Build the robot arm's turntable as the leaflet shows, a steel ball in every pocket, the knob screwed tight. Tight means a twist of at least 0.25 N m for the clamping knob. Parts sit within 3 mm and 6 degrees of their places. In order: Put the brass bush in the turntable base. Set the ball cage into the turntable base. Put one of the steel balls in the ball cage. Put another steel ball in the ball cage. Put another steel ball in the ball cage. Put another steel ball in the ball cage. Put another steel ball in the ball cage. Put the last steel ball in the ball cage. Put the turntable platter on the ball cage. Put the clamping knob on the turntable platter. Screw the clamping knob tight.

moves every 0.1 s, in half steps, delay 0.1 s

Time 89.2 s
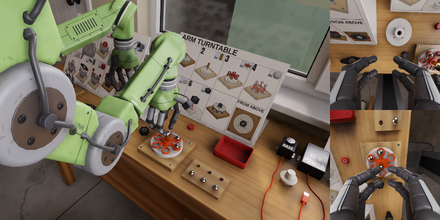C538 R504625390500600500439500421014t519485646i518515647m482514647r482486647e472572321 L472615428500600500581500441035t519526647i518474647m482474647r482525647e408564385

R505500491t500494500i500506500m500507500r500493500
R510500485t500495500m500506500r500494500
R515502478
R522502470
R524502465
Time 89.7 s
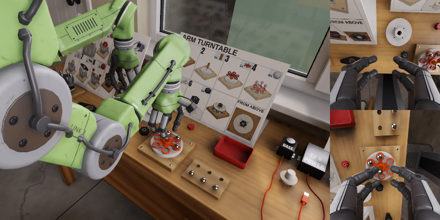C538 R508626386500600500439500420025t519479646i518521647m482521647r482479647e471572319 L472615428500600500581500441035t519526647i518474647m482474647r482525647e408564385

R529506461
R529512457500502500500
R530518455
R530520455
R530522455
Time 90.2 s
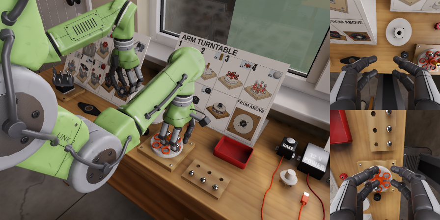C538 R516629375500600500439500421026t519479646i518521647m482521647r482479647e470573314 L472615428500600500581500441035t519526647i518474647m482474647r482525647e408564385

R527522457
R525526459500502498500
R520534466
R513540477
R505540491
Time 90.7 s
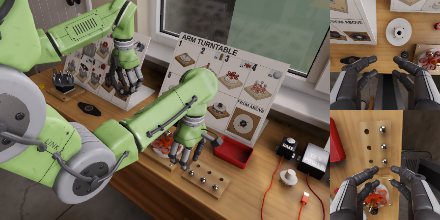C538 R522637366500600501438500422026t519479646i518521647m482521647r482479647e468574311 L472615428500600500581500441035t519526647i518474647m482474647r482525647e408564385

R502536496
R498530498
R498522500
R498514500
hold
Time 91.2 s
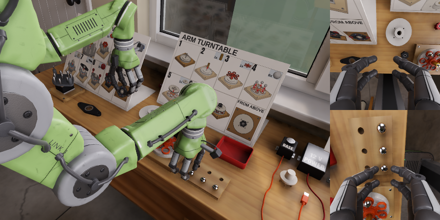C538 R523645366500600500438500422026t519479646i518521647m482521647r482479647e468575311 L472615428500600500581500441035t519526647i518474647m482474647r482525647e408564385

hold
hold
R500500500t500501500i500497499m500497499r500503499
R502500502t500502500i500496499m500496499r500504499
Rt500501500i500497500m500498500r500502500
Rt500501500i500495499m500498500r500502500
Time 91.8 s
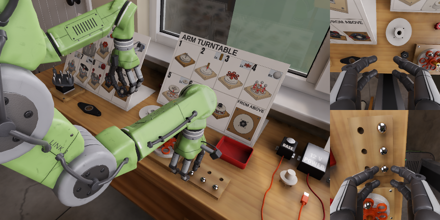C538 R523645366500600500438501422025t519480646i518521647m482518646r482482646e469576312 L472615428500600500581500441035t519526647i518474647m482474647r482525647e408564385

hold
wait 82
R500498500
hold
hold
Rt500502499i500496499m500498499r500502499
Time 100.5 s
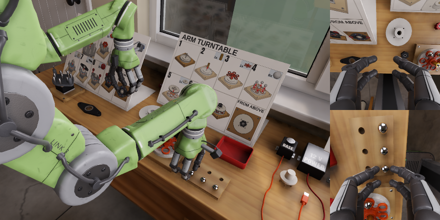C538 R523645366500600500438501422021t519481646i518518646m482517646r482483646e469575312 L472615428500600500581500441035t519526647i518474647m482474647r482525647e408564385

hold
Rt500502500m500498500r500502500
hold
hold
Rt500501500i500497500m500499500r500501500
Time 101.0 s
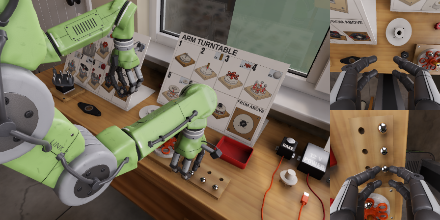C538 R523645366500600500438501422017t519483646i518516646m482515646r482485646e469575312 L472615428500600500581500441035t519526647i518474647m482474647r482525647e408564385

hold
Rt500501500m500499500r500501500
Rt500501500i500497499m500499500r500501500
hold
hold
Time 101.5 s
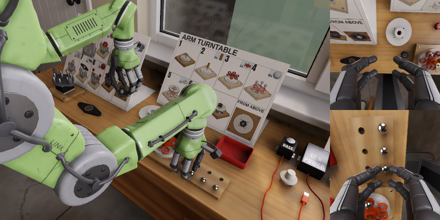C538 R523645366500600500438501422016t519484646i518516646m482514646r482486646e469575312 L472615428500600500581500441035t519526647i518474647m482474647r482525647e408564385

R498498500
hold
hold
R498498498t500502500m500499500r500501500
R498496498
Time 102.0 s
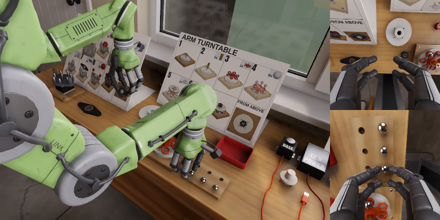C538 R523645366500600500438501422016t519484646i518516646m482514646r482486646e469575311 L472615428500600500581500441035t519526647i518474647m482474647r482525647e408564385

Ri500497500
Rt500503499i500496500m500499500r500501500
Rm500499500r500501500
Ri500496499
Rm500499500r500501500
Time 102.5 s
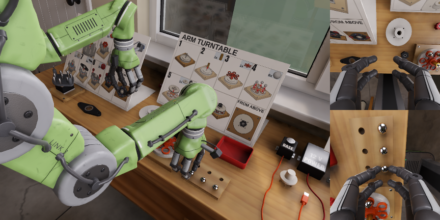C538 R523644366500600500438501422015t519484647i518515647m482513646r482487646e468575311 L472615428500600500581500441035t519526647i518474647m482474647r482525647e408564385

R498496500
R498492500
R500488500
R500482500
R498474500
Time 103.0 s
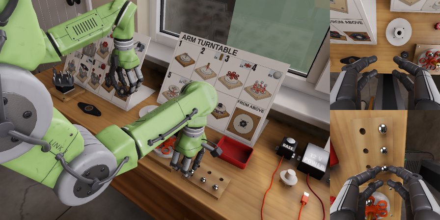C538 R523642366501600500438501422015t519484647i518515647m482512646r482488646e468575311 L472615428500600500581500441035t519526647i518474647m482474647r482525647e408564385

R496466502
R493460505
R486460516
R479464528
R469470537
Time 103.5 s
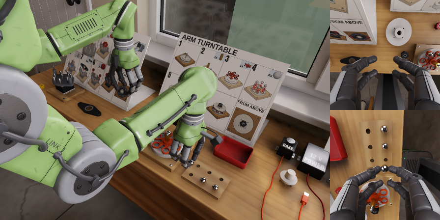C538 R520633370501600501438501422015t519484647i518515647m482512646r482488646e469574312 L472615428500600500581500441035t519526647i518474647m482474647r482525647e408564385

R467472542500498500500
R464474546
R462476548
R460478552
R457482553500498500500
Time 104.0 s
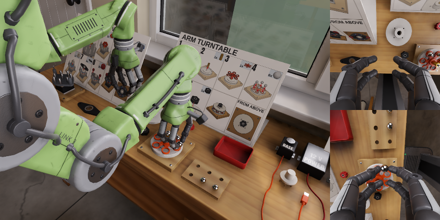C538 R511627382501600500439501421015t519484647i518515647m482512646r482488646e471572316 L472615428500600500581500441035t519526647i518474647m482474647r482525647e408564385

R457488553
R458496549
R458498549502498502500
R460502548
R467514538
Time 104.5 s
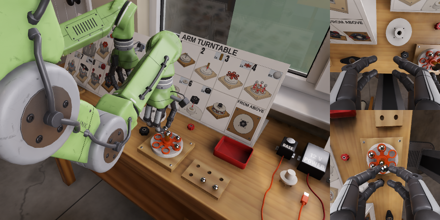C538 R500626396501600500440501420015t519484647i518515647m482512646r482488646e472572324 L472615428500600500581500441035t519526647i518474647m482474647r482525647e408564385

R477530525
R486536512
R494538503
R498534500500498500500
R498528498
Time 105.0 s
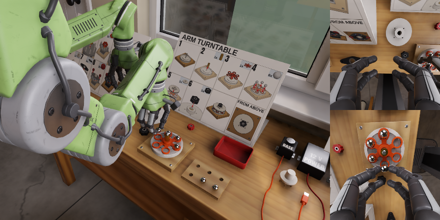C538 R497635399500600500440500420015t519484647i518515647m482512646r482488646e472573327 L472615428500600500581500441035t519526647i518474647m482474647r482525647e408564385

R498520498
R498514498
hold
R500500498
hold
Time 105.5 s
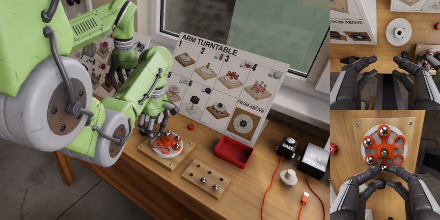C538 R497638399501600500441500419015t519484647i518515647m482512646r482488646e472574326 L472615428500600500581500441035t519526647i518474647m482474647r482525647e408564385

hold
R498500498
Rt500502499i500497499
Rt500501500i500499500
R498500500t500499500i500501500m500501500r500499500
Rt500498500i500502500m500502500r500498500
Rt500498500i500502500m500503500r500497500
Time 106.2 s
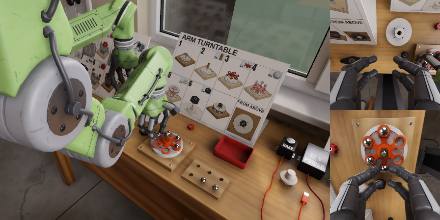C538 R497638399501600500441500419017t519483647i518516647m482512646r482488646e472574326 L472615428500600500581500441035t519526647i518474647m482474647r482525647e408564385

Rt500495500i500506500m500507501r500493501
Rt500497500i500505500m500507501r500493501
hold
Ri500501499
Rm500502500
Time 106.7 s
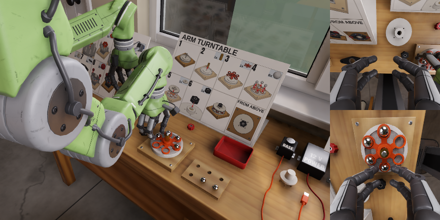C538 R497638399501600500441500419026t519479647i518521647m482520647r482480647e472574326 L472615428500600500581500441035t519526647i518474647m482474647r482525647e408564385

Rr500499500
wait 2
R498494498
R498488498
R498478498502496500500
R498470496500488500500
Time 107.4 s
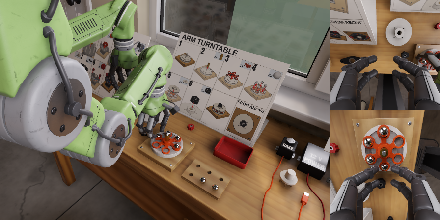C538 R497636399500600501442501419026t519479647i518521646m482521647r482479647e472574326 L472615428500600500581500441035t519526647i518474647m482474647r482525647e408564385

R499462494500482500500
R501458490500476500500
R513464475500474500500
R527474461500474500500
R536486448500474500500
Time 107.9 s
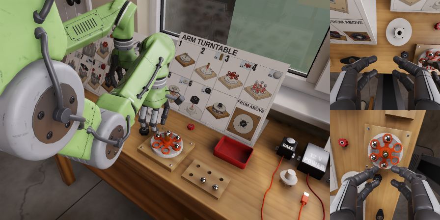C538 R499627395500600501459501409026t519479647i518521646m482521647r482479647e472572323 L472615428500600500581500441035t519526647i518474647m482474647r482525647e408564385

R539496442498474500500
R544500437498474500500
R546502435498474498500
R548506435500474498500
R548514437500474500500
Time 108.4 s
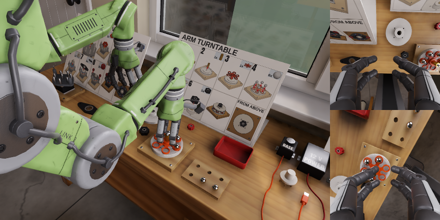C538 R511627379500600501482501402026t519479647i518521646m482521647r482479647e469572314 L472615428500600500581500441035t519526647i518474647m482474647r482525647e408564385

R548516439498474500500
R550518438498474498500
R548518439498474498500
R545520443500474498500
R540522448500474498500
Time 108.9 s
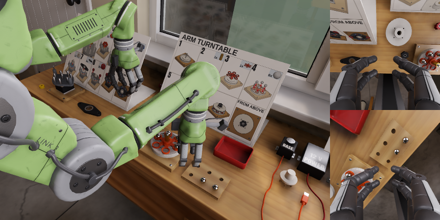C538 R524632364500600501506501400026t519479647i518521646m482521647r482479647e468572311 L472615428500600500581500441035t519526647i518474647m482474647r482525647e408564385

R534526454498474498500
R524534469498474498500
R512540481500474500500
R503538492500478500500
R500530496500484498500
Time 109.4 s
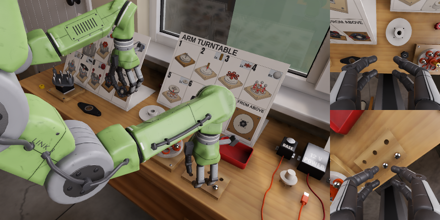C538 R530641356499600501528501404026t519479647i518521646m482521647r482479647e468573311 L472615428500600500581500441035t519526647i518474647m482474647r482525647e408564385

R498522498
R498514500
R498506500
hold
hold
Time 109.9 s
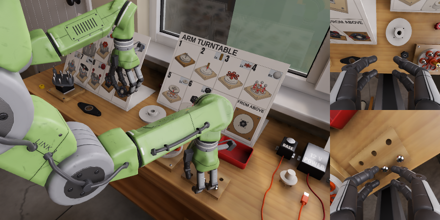C538 R530645356500600501532501405026t519479647i518521646m482521647r482479647e468573311 L472615428500600500581500441035t519526647i518474647m482474647r482525647e408564385

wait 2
Rt500503500i500498500m500497500r500503500
Rt500505500i500496500m500495500r500505500
R500500500t500505500r500505500
Rt500504500i500496500m500495500r500504500
R498500498t500501500i500499500m500498500
Rt500502499i500498499m500497499r500503499
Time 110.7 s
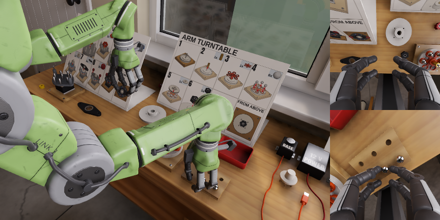C538 R530645356500600501532501405017t519484647i518517646m482515647r482485647e468573311 L472615428500600500581500441035t519526647i518474647m482474647r482525647e408564385

Rt500503499i500497499m500497499r500504499
Rr500503499
hold
Rt500503499
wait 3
R498498500
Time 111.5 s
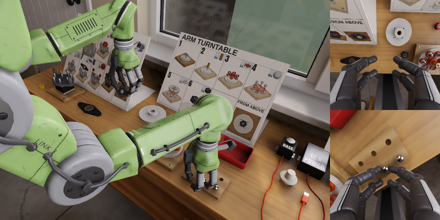C538 R530645356500600501532501405016t519485647i518516646m482513646r482488646e468573311 L472615428500600500581500441035t519526647i518474647m482474647r482525647e408564385

hold
hold
R498496498
hold
R500494500
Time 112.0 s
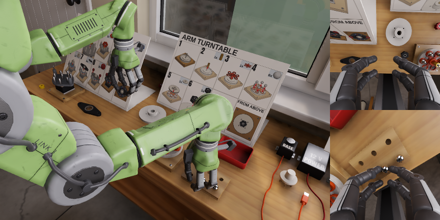C538 R530645356500600501532501405016t519485647i518517646m482513646r482488646e468573310 L472615428500600500581500441035t519526647i518474647m482474647r482525647e408564385

R500494500
hold
hold
R498494500
R498488500
R498482500
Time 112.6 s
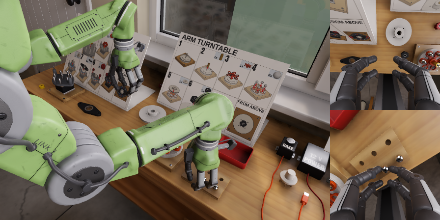C538 R530643356500600501532501405016t519485647i518517646m482513646r482488646e468573310 L472615428500600500581500441035t519526647i518474647m482474647r482525647e408564385

R496476500
R494468501
R489464507
R478468515500498500500
R465476524
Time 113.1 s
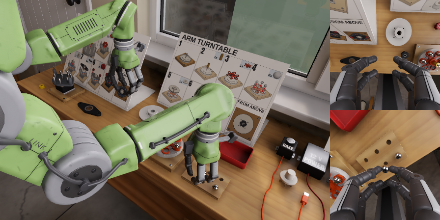C538 R529636357500600501532501405016t519485647i518517646m482513646r482488646e467572310 L472615428500600500581500441035t519526647i518474647m482474647r482525647e408564385

R456480531500498500500
R450484534500496502500
R449484536
R447484536500496500500
R445486536500496500500
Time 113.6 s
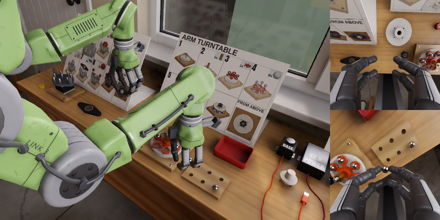C538 R517631366500600501534501406016t519485647i518517646m482513646r482488646e465571308 L472615428500600500581500441035t519526647i518474647m482474647r482525647e408564385

R445488540
R448490544502496502500
R452492547
R454494545500496502500
R459496543500496500500
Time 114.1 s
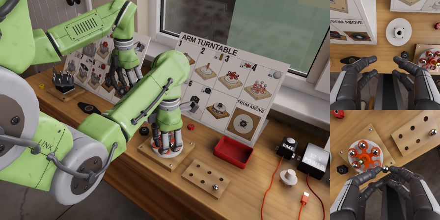C538 R504629377500600500537500407016t519485647i518517646m482513646r482488646e467571310 L472615428500600500581500441035t519526647i518474647m482474647r482525647e408564385

R463502540
R466510534502498500500
R475522521
R489532509
R496534500
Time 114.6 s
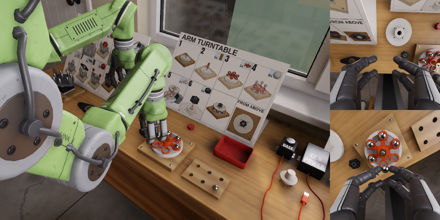C538 R496632386501600500539500408016t519485647i518517646m482513646r482488646e468572314 L472615428500600500581500441035t519526647i518474647m482474647r482525647e408564385

R498528498
R498518498
R498512498500498500500
hold
hold
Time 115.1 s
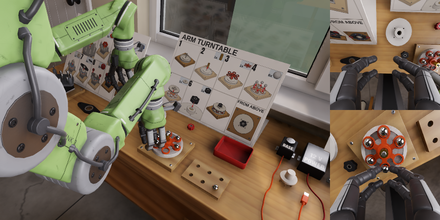C538 R495638386500600500540500408016t519485647i518517646m482513646r482488646e468573313 L472615428500600500581500441035t519526647i518474647m482474647r482525647e408564385

R498498500502500500500
hold
hold
R500500498
R500502498t500502500
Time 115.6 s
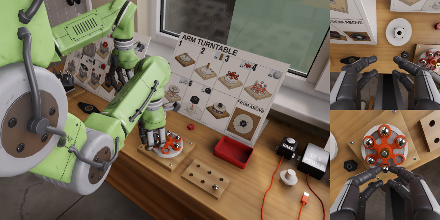C538 R495638386500600501540501408016t519485647i518517646m482513646r482488646e468573313 L472615428500600500581500441035t519526647i518474647m482474647r482525647e408564385

Rt500501500i500499500
Rt500499500i500501500m500501500r500499500
Rt500498500i500502500m500502500r500498500
Rt500498500i500502500m500503500r500497500
Rt500495500i500505500m500506500r500493500
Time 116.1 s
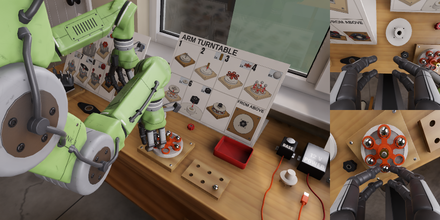C538 R495639386500600501540501408019t519483647i518518646m482514646r482486646e468573313 L472615428500600500581500441035t519526647i518474647m482474647r482525647e408564385

Ri500503501m500506501r500494501
Ri500502500m500505501r500495501
Rr500497501
Rm500502500
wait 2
R500496498
R500490498
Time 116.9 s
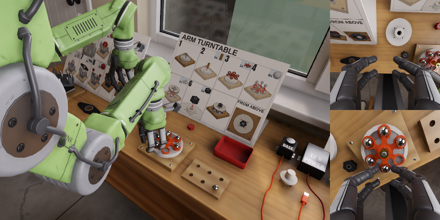C538 R495639386500600501540501408026t519479647i518521646m482521646r482480647e468573313 L472615428500600500581500441035t519526647i518474647m482474647r482525647e408564385

R498478500
R498470498
R503464492
R512464483
R524474471
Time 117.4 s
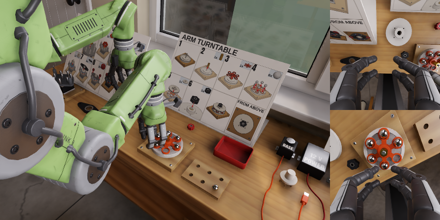C538 R496632385500600501540501408026t519479647i518521646m482521646r482480647e468572312 L472615428500600500581500441035t519526647i518474647m482474647r482525647e408564385

R535488458
R542498449
R547502447
R551504446
R555506446
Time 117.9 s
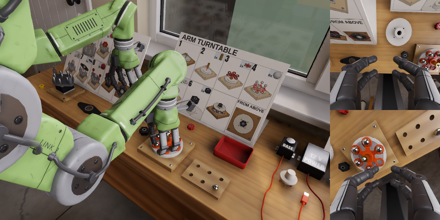C538 R507630373499600502540502408026t519479647i518521646m482521646r482480647e465571307 L472615428500600500581500441035t519526647i518474647m482474647r482525647e408564385

R561508449
R562508451
R562508453
R562508455
R562508455
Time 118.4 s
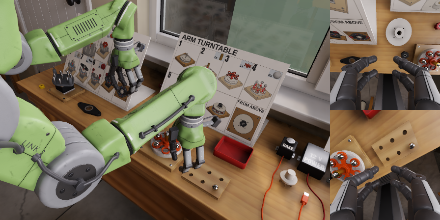C538 R523632361499600502540502408026t519479647i518521646m482521646r482480647e466571309 L472615428500600500581500441035t519526647i518474647m482474647r482525647e408564385

R560508457
R555510460
R546514465
R531526478
R514536488
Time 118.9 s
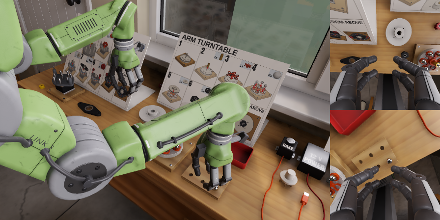C538 R537636351499600501540502408026t519479647i518521646m482521646r482480647e471571312 L472615428500600500581500441035t519526647i518474647m482474647r482525647e408564385

R503538494
R498532498
R498522500
R498514500
hold
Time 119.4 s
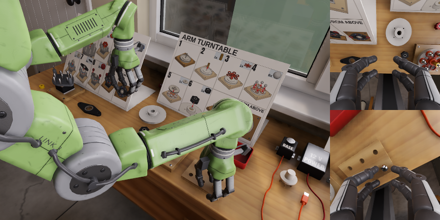C538 R539644350500600501540501408026t519479647i518521646m482521646r482480647e471573312 L472615428500600500581500441035t519526647i518474647m482474647r482525647e408564385

hold
R498500500
hold
hold
R496500500
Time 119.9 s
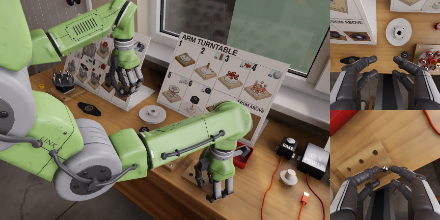C538 R538645350500600501540501408026t519479647i518521646m482521646r482480647e471573312 L472615428500600500581500441035t519526647i518474647m482474647r482525647e408564385

R496502498t500503500i500498500m500498500r500503500
R496502498t500506500i500496500m500496500r500505500
Ri500496500m500496500r500505500
Ri500495500m500495500r500504500
Rt500502499i500498499m500498499r500503499
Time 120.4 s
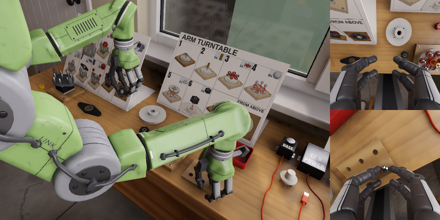C538 R538645350500600501540501408017t519484647i518517646m482517646r482484647e471573312 L472615428500600500581500441035t519526647i518474647m482474647r482525647e408564385

Rt500502499i500498499m500498499
Rt500504499i500497499m500498499r500503499
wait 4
R498500500
hold
hold
R498498498
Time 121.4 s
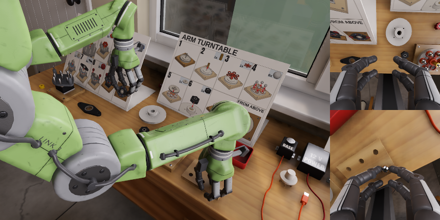C538 R538645350500600501540501408016t519485647i518517646m482514645r482488646e471573312 L472615428500600500581500441035t519526647i518474647m482474647r482525647e408564385

R498496498
hold
R498496500
hold
hold
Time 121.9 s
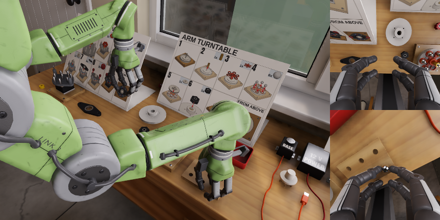C538 R538645350500600501540501408016t519486647i518517646m482514645r482488646e471573312 L472615428500600500581500441035t519526647i518474647m482474647r482525647e408564385

hold
R500494500
R500490498
R500482498500496500500
R498474498500492500500
R494466501500486500500
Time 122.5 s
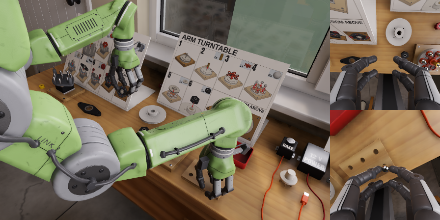C538 R538641350500600501543501410016t519486647i518517646m482514645r482488646e471572312 L472615428500600500581500441035t519526647i518474647m482474647r482525647e408564385

R489464505500480500500
R480470514500476500500
R469478522500474500500
R462484530500472500500
R458488533500470500500
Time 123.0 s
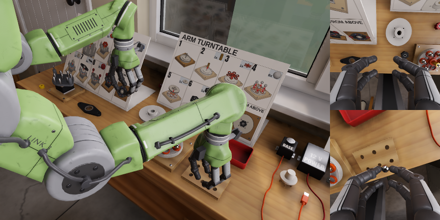C538 R532634354500600501561501421016t519486647i518517646m482514645r482488646e468571310 L472615428500600500581500441035t519526647i518474647m482474647r482525647e408564385

R456490535500468500500
R453488537500468500500
R453488537500468502500
R453488537500466502500
R455490537502466500500
